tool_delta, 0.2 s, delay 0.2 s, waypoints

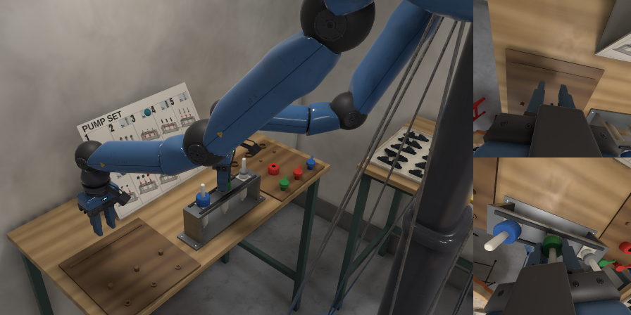R -16 775 1040, 1 100 1, 16 -1 99, 38. L -329 822 896, 0 100 0, 66 0 76, 30. Base. Camera 1710, 1 55 83, 100 -2 0

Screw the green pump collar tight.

R500500500500499573497 L500500500500500500500 B500500500
